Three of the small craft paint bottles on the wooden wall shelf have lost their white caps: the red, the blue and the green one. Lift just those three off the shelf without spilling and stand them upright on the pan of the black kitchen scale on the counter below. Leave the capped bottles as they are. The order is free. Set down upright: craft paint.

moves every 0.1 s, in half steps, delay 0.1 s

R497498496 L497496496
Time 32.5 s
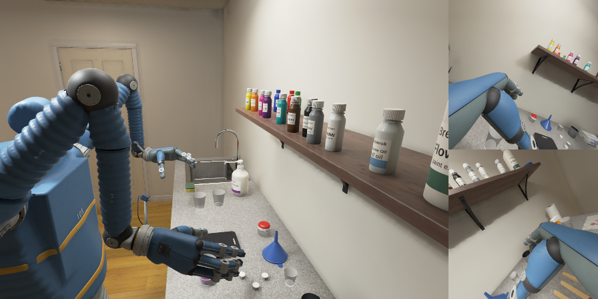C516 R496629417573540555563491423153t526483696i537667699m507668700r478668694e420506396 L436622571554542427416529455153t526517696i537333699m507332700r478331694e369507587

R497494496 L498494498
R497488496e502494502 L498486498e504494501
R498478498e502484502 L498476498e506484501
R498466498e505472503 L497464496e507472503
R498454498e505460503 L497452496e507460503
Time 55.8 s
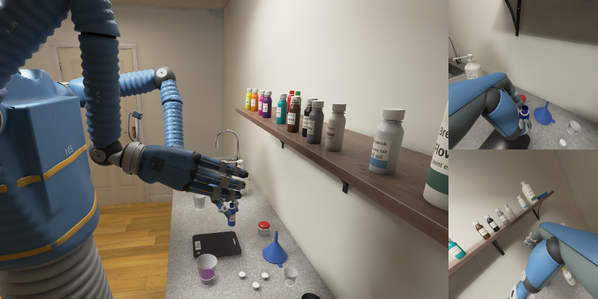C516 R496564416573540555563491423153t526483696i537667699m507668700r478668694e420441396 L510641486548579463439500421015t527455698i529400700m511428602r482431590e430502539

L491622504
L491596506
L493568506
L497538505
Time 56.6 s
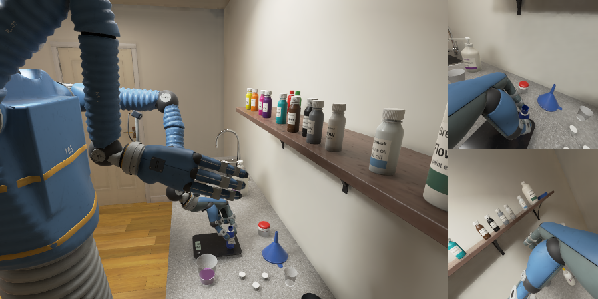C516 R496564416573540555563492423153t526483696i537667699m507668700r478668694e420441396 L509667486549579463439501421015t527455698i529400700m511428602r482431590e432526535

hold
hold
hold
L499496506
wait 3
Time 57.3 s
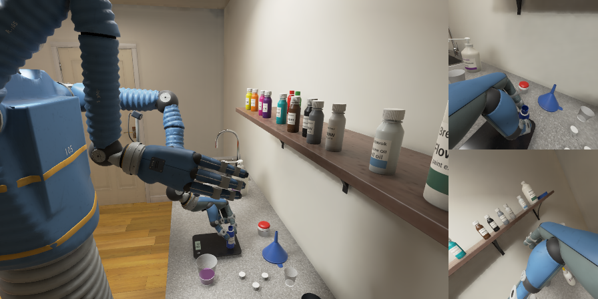C516 R496564416573540555563492423153t526483696i537667699m507668700r478668694e420441396 L509667487549579464439501420015t527455698i529400700m511428602r482431590e432525535

L496496503
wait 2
L496498503
L496502501
L496504501
L496506501
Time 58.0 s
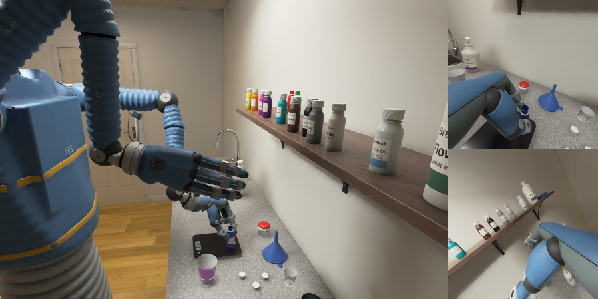C516 R496564416573540555563492423153t526483696i537667699m507668700r478668694e420441396 L509668487549580464439501420015t527455698i529400700m511428602r482431590e432526535

L496506503
L496506503
L496506503
L496508501
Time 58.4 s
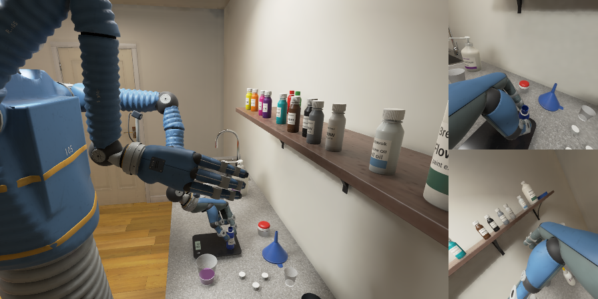C516 R496564416573540555563492423153t526483696i537667699m507668700r478668694e420441396 L509669487549579464439501420015t527455698i529400700m511428602r482431590e432527535

L498508500
L496510501
L496496503t499492498
L496494503
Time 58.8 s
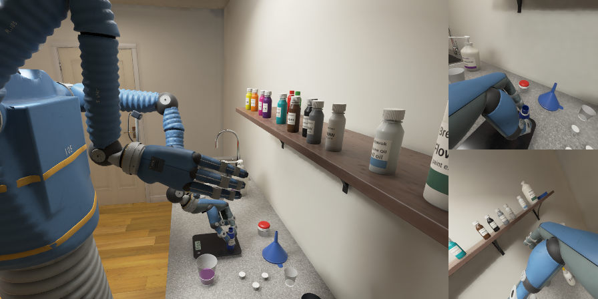C516 R496564416573540555563492423153t526483696i537667699m507668700r478668694e420441396 L509670487549579464439501420015t529455698i529401700m511428602r482431590e432528534

hold
hold
hold
hold
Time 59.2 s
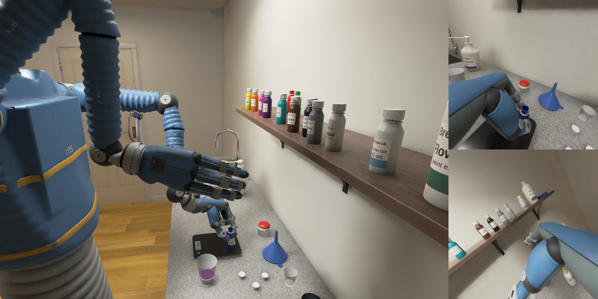C516 R496565416573540555563492423153t526483696i537667699m507668700r478668694e420441396 L509670487549579464439501420015t527455697i529400700m511428602r482431590e432527534

L496496501t500495499i500504499
Lt500499500i500501500
Lt500501500i500499500
Lt500503500i500498500
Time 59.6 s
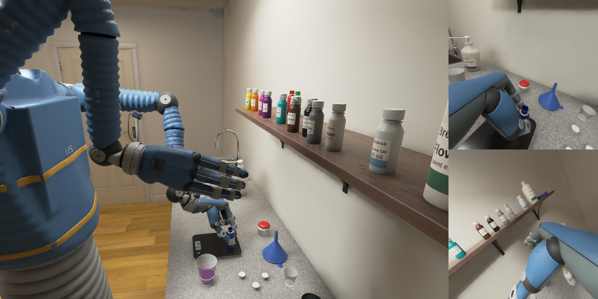C516 R496564416573540555563492423153t526483696i537667699m507668700r478668694e420441396 L509670487549579464439501420016t527456698i529399700m511428602r482431590e432527534

Lt501504500i500497500
Lt500506500i499491500m500501503r500501502
Lt500511500i498486499m500499506r500502508
Lt499507500m500501507r500503512
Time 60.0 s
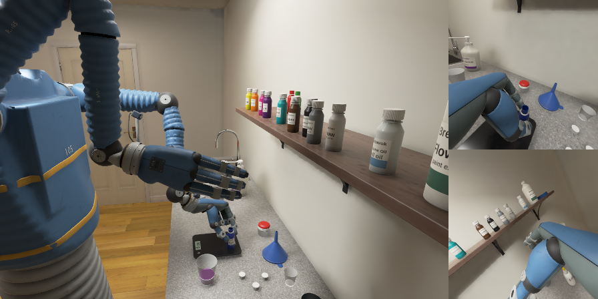C516 R496564416573540555563492423153t526483696i537667699m507668700r478668694e420441396 L509670487549579464439501420024t527461698i528393700m511429603r482432591e432527534

Li499493500m499502512r500503511
Lm499502511r500501508
L493490504m500500503r500501505
L484476509m500500504r500500503
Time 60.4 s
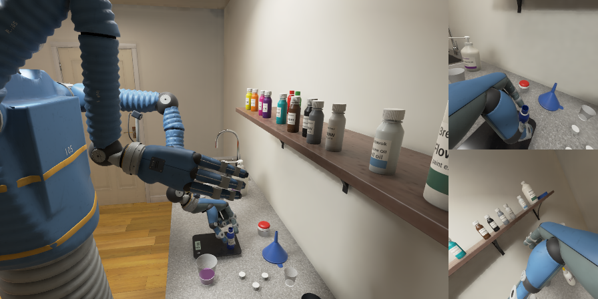C516 R496564416573540555563492423153t526483696i537667699m507668700r478668694e420441396 L509670487549579464439501420034t526467698i527383700m511431616r482435604e432527534

L471454520m500499503
L462428532r500500501
L458402543m500499502
L463378548
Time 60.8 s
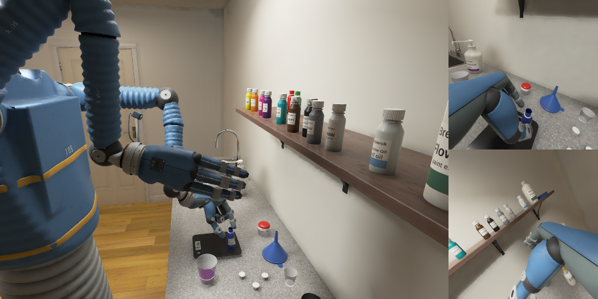C516 R496564416573540555563492423153t526483696i537667699m507668700r478668694e420441396 L505663490549579464440501420035t526467698i527383700m511430619r482435606e432522537

L472360551498498500500
L483348548
L493344546498496500500
L502344540
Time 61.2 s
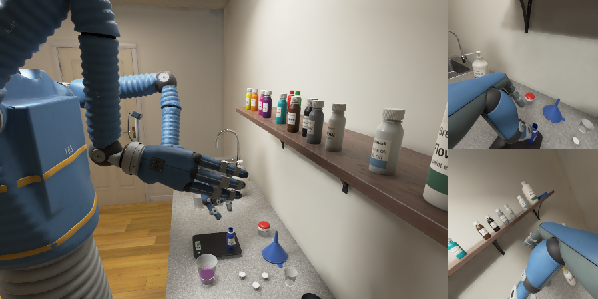C516 R496564416573540555563491423153t526483696i537667699m507668700r478668694e420441396 L501643497550579464440501420035t526467698i527383700m511430619r482436607e429504545

L510344539498496498500
L512344540
L513342542498496498500
L509342545500496498500
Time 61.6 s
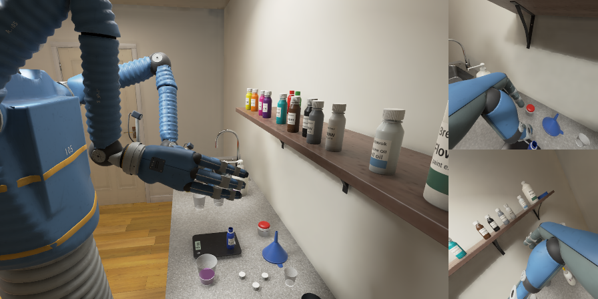C516 R496564416573540555563492423153t526483696i537667699m507668700r478668694e420441396 L502620503551578464442500419035t526467698i527383700m511430619r482436607e422483552

L509340543500494498500i500501500e428386537
L513342542499494496500e425392534
L516342540
L519342541497494496500
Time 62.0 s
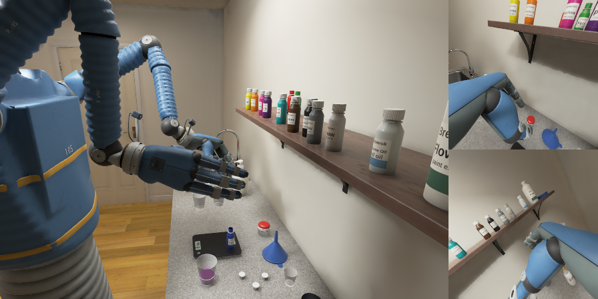C516 R496564416573540555563492423153t526483696i537667699m507668700r478668694e420441396 L504596510553578465444501417034t526467698i527383700m511430619r482436607e411464558

L517340542t501499501i500501500
L513340544497494496500
L509342545499494496500t500499500
L510344547499494496500
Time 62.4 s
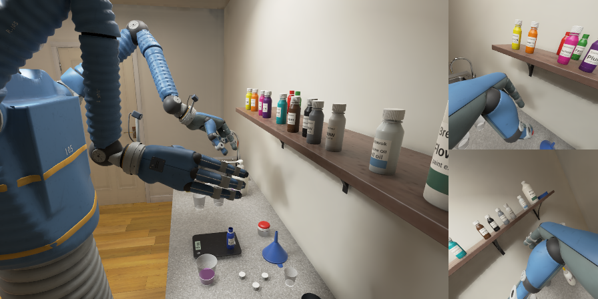C516 R496564416573540555563491423153t526483696i537667699m507668700r478668694e420441396 L507573517554576466447500415034t527466698i527384700m511430619r482436607e397448561

L514346548499494496500e417434505
L517346545499494496500e422442500
L521346543499492496500i499501500e428450496
L522344538
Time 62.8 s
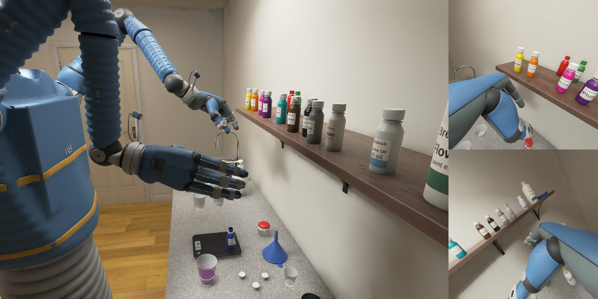C516 R496564416573540555563491423153t526483696i537667699m507668700r478668694e420441396 L510550524557575467449500414033t526466698i527384700m511430619r482436607e382436563

L521344534499494496500i500501500
L517344535499494496500
L518346537499494496500
L520352539499494496500
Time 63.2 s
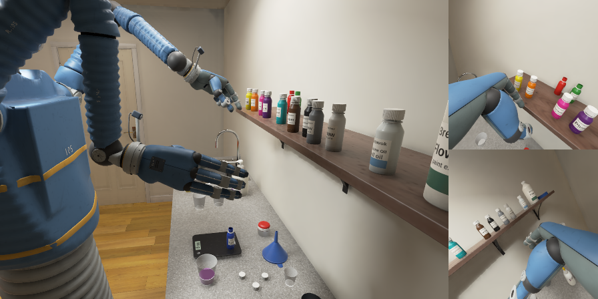C516 R496564416573540555563491423153t526483696i537667699m507668700r478668694e420441396 L514527530559574468452500412033t526466698i527384700m511430619r482436607e369428563

L534360536499494496500t500499500i499502499
L562370532499494496500
L592392522499494496500i500501500
L622424510
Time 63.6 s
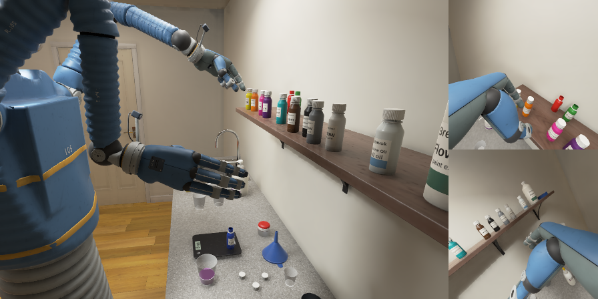C516 R496564416573540555563491423153t526483696i537667699m507668700r478668694e420441396 L520506536560574469455500411032t526465698i527385699m511430619r482436607e363426564

L642462497501496496500
L653496487501496494500
L651518479500494492500
R495496497 L640530477
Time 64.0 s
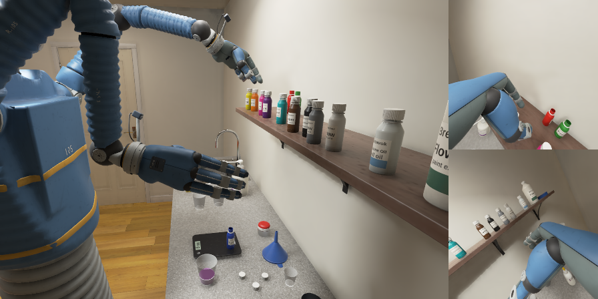C516 R496564417573540555563491423153t526483696i537667699m507668700r478668694e420441396 L541500536560574470456499410032t526465698i527385700m511430619r482436607e378432560

L621530475
L596528478
L568522484
L539514490500498492500
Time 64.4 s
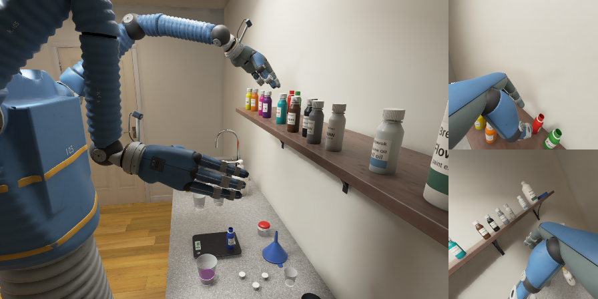C516 R496564416573540555563491423153t526483696i537667699m507668700r478668694e420441397 L561505533561574471458499409032t526465698i527385700m511430619r482436607e395443553

hold
hold
hold
hold
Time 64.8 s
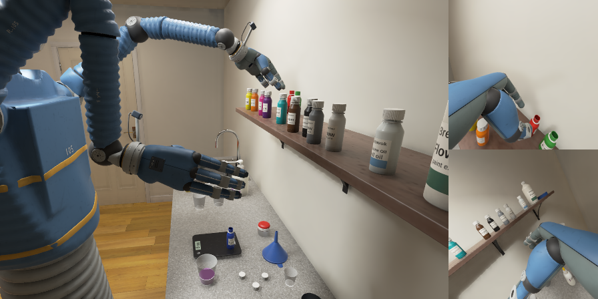C516 R496564416573540555563491423153t526483696i537667699m507668700r478668694e420441396 L564506532563572471458500409032t526465698i527385700m511430619r482436607e400446550

hold
hold
hold
L496498499
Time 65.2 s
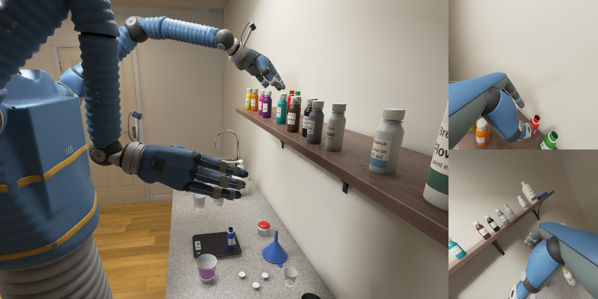C516 R496564416573540555563491423153t526483696i537667699m507668700r478668694e420441396 L565506532563572471458500409032t526465698i527385700m511430619r482436607e400446550

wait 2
L502504491
L513516485
L526532478
L538546474
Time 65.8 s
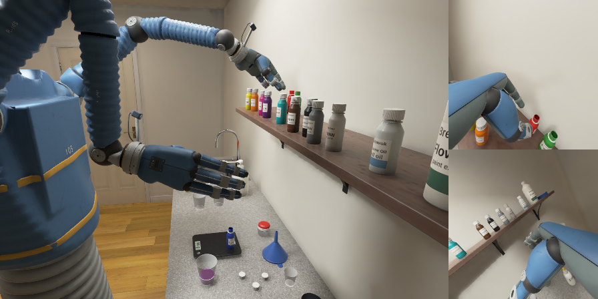C516 R496564416573540555563491423153t526483696i537667699m507668700r478668694e420441396 L565507531563572471458500409032t526465698i527385700m511430619r482436607e401447549

L543552473
L542552475
L532544479
L521532483
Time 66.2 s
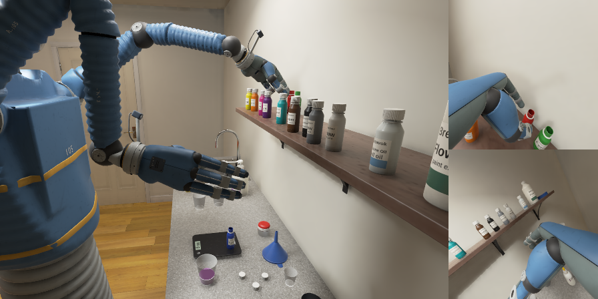C516 R496564416573540555563491423153t526483696i537667699m507668700r478668694e420441396 L572515528563572471458500409032t526465698i527385700m511430619r482436607e407454545

L510518490
hold
hold
Lt500496500i500505500
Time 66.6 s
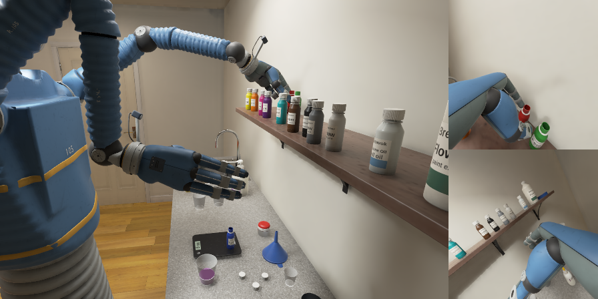C516 R496564416573540555563491423153t526483696i537667699m507668700r478668694e420441396 L576519525563572471458500409032t526465698i527385700m511430619r482436607e411457543

Lt500495500i500506500
Li500506500
Lt500496500i500506500
Lt500497500i501506500
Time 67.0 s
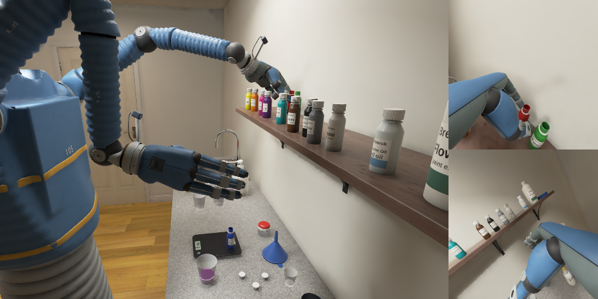C516 R496564416573540555563491423153t526483696i537667699m507668700r478668694e420441396 L576519525563572471458500409025t526461698i527390700m511430619r482436607e411458542

Lt500497500i501506500
Lt500496500i501506500
Lt500496500i500506500
Lt500496500i500506500
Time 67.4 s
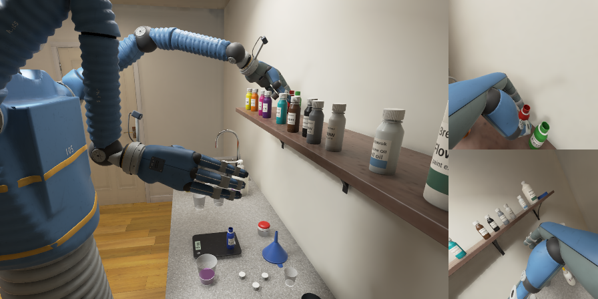C516 R496564416573540555563491423153t526483696i537667699m507668700r478668694e420441396 L576519525563572471458500409018t527457698i529396700m511430619r482436607e411457542

Lt500499500i500502499
Lt500497499i501505498m500500498r500500498
Lt500493498i501507497m500501495r500500495
Lt500491498i501508498
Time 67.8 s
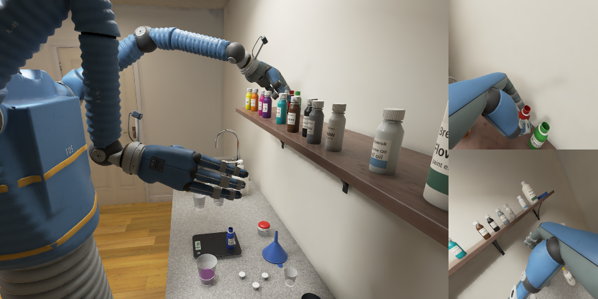C516 R496564416573540555563491423153t526483696i537667699m507668700r478668694e420441396 L576519525563572471458500409016t527456698i529399700m511430619r482436606e411457542

Lm500501495r500500495
Lm500500495r500500495
Lm500500495
Lm500500495r500499496
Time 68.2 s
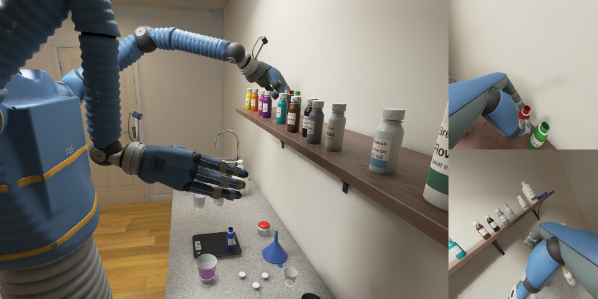C516 R496564416573540555563491423153t526483696i537667699m507668700r478668694e420441396 L576519525563572471458500409014t526455698i529400700m511430613r482435600e411457542

Lt501492498m500500495r500499496
hold
Lm500500495r500499496
hold
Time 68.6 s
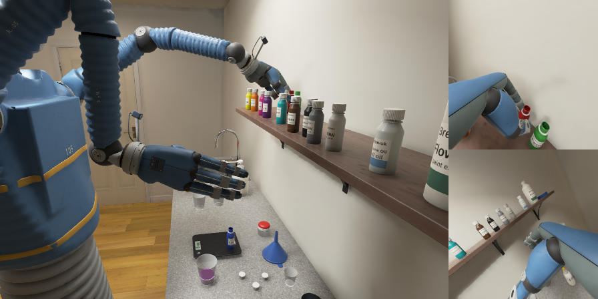C516 R496564416573540555563491423153t526483696i537667699m507668700r478668694e420441396 L576519525563572471458500409014t527455698i529400700m511430607r482434595e411457542

L492496500m500499496r500498497
L492494500
Lm500498498r499498498
hold
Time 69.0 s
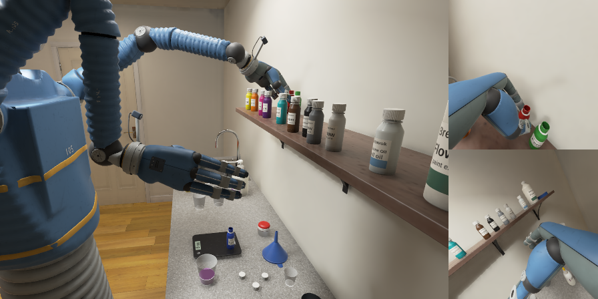C516 R496564416573540555563491423153t526483696i537667699m507668700r478668694e420441396 L576519525563572471458500409015t527455698i529400700m511429602r482433591e411457543

hold
hold
L490480500e512514489
L483460497
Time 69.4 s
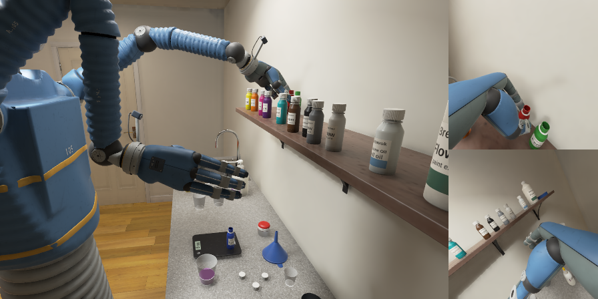C516 R496564416573540555563491423153t526483696i537667699m507668700r478668694e420441396 L575519525563572471458500409015t527455698i529400700m511428601r481431590e410457543

L473428495
L462402493
L456380495
L450370496
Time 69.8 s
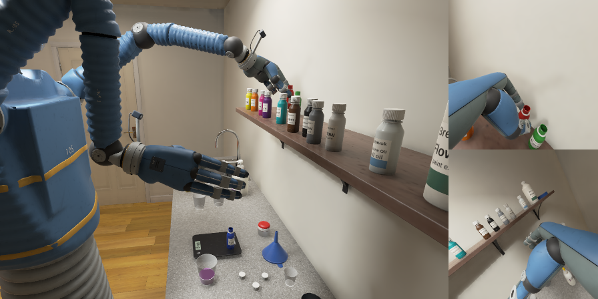C516 R496564416573540555563491423153t526483696i537667699m507668700r478668694e420441396 L573512525564572471459501409015t527455698i529400700m511428601r481431590e407453542

L443376493
L431388490500502502500
L409418484498504500500
L386448482e426438527
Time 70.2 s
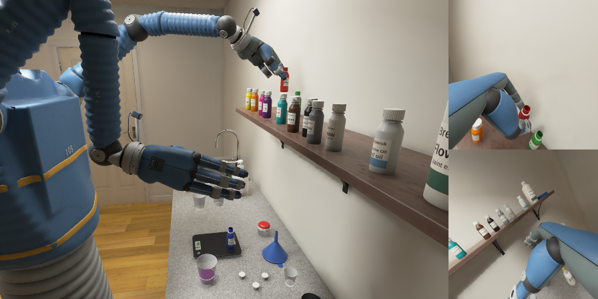C516 R496564416573540555563491423153t526483696i537667699m507668700r478668694e420441396 L565493524564572472459501409015t527455698i529400700m511428601r481431590e400445544

L363472479498506500500e411432533
L347486480e400432533
L338494478501506504500e399438535
L338502478e401448535
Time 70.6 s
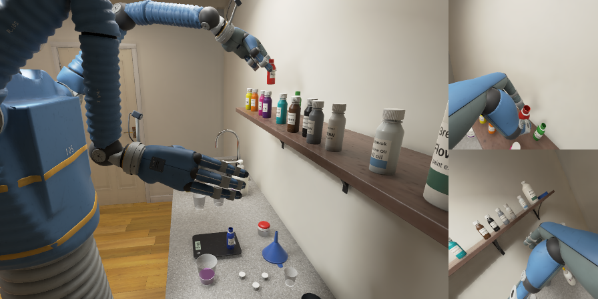C516 R496564416573540555563492423153t526483696i537667699m507668700r478668694e420441396 L548487521564570470457501410015t527455698i529400700m511428601r481431590e384432549

L346518476501506506500e410458529
L360540473
L378572474499506506500
L397598474499506506500
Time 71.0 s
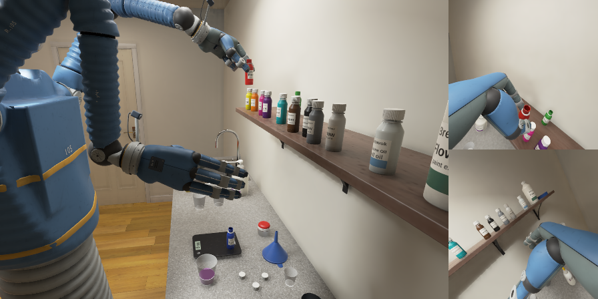C516 R496564416573540555563492423153t526483696i537667699m507668700r478668694e420441396 L524488517564570469455502411015t527455698i529400700m511428601r481431590e366423553

L415622474499506506500
L431638473501506506500
L443646471501506506500
L454650473501506504500
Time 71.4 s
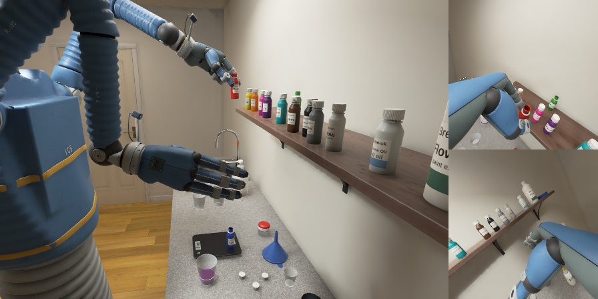C516 R496564416573540555563492423153t526483696i537667699m507668700r478668694e420441396 L510505513563570467453501412015t527455698i529400700m511428601r481431590e360420553

L462650475499506504500
L470652475498506502500
L476656474499506504500
L481658475499506504500
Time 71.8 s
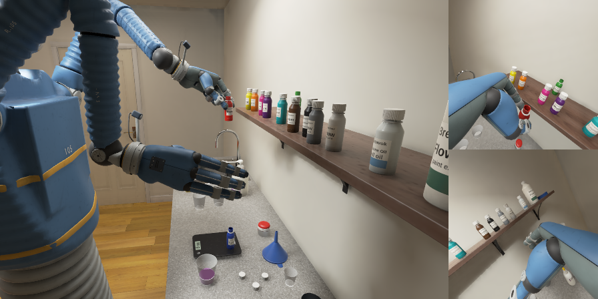C516 R496564416573540555563492423153t526483696i537667699m507668700r478668694e420441396 L504528509561571465450501413015t527455698i529400700m511428601r481431590e367423551

L482656473499506504500
L484654473498506502500
L482652473500506500500
L479654476500506500500e618602507
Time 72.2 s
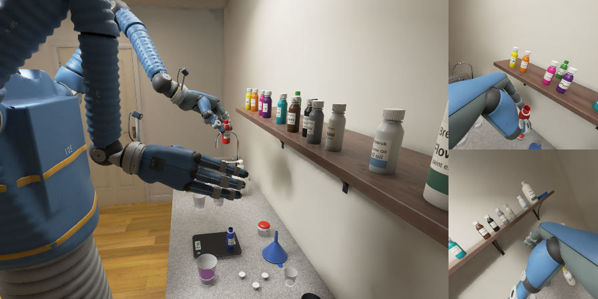C516 R496564416573540555563491423153t526483696i537667699m507668700r478668694e420441396 L502552505559572463447500415015t527455698i529400700m511428601r481431590e383432551

L477656476500506500500
L479656478498506500500
L481654477498506500500
L483652479
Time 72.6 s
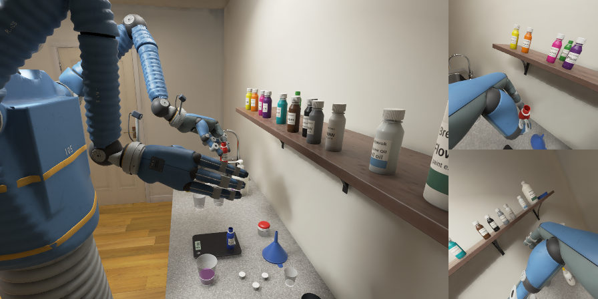C516 R496564416573540555563491423153t526483696i537667699m507668700r478668694e420441396 L500576501558572462445501417015t527455698i529400700m511428601r481431590e400447551

L485650478498504502500
L486648480500504502500
L486650482500504500500
L483654485500504500500
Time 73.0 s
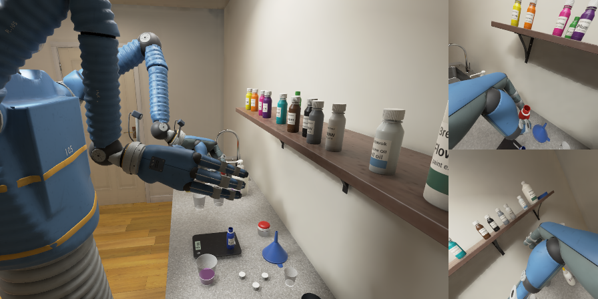C516 R496564416573540555563491423153t526483696i537667699m507668700r478668694e420441396 L498600498557572460443500418015t527455698i529400700m511428601r481431590e414465549

L483656489500504500500
L484656493
L487654497500502500500
L489654496500502500500
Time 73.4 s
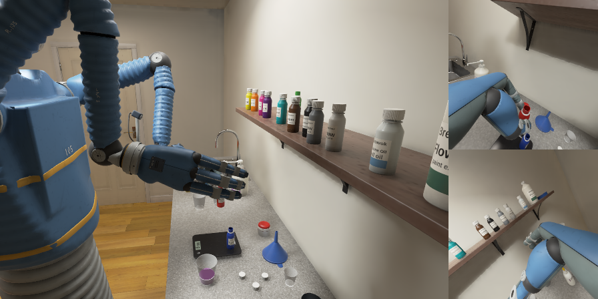C516 R496564416573540555563491423153t526483696i537667699m507668700r478668694e420441396 L497624495556572459441500420015t527455698i529400700m511428601r481431590e425486546

L490654500
L490652500
L490640502
L492624502
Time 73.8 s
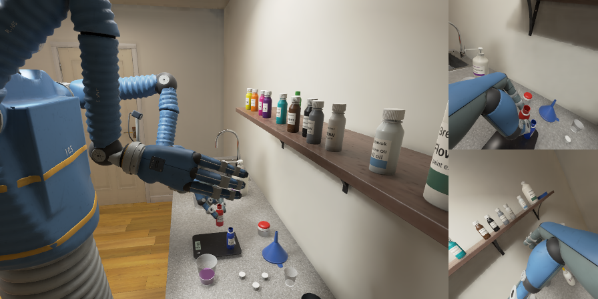C516 R496564416573540555563491423153t526483696i537667699m507668700r478668694e420441396 L495648494555572458439500420015t527455698i529400700m511428601r481431590e430509543

L495596505
L495572507
L497540507
hold
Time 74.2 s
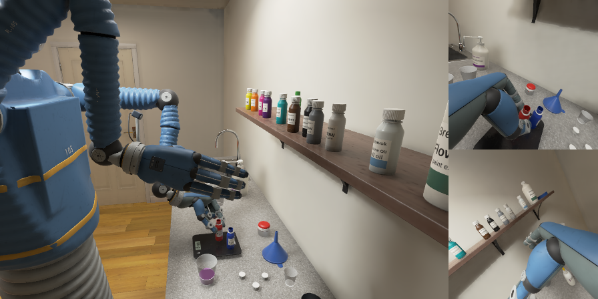C516 R496564416573540555563491423153t526483696i537667699m507668700r478668694e420441396 L495665494556571458439500420015t527455698i529400700m511428601r481431590e431525540

hold
L498498502500500502500
hold
hold
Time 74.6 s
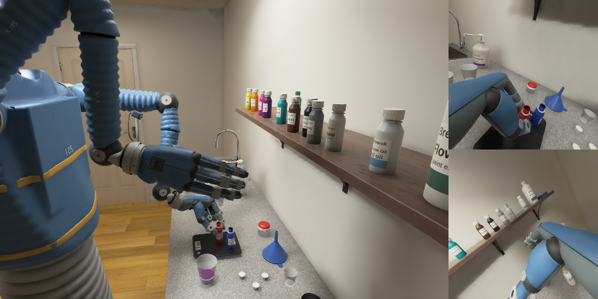C516 R496564416573540555563491423153t526483696i537667699m507668700r478668694e420441396 L495668495556572458440500420015t527455698i529400700m511428601r481431590e431528540

L498498502
L498502500
L498506500
L498508498
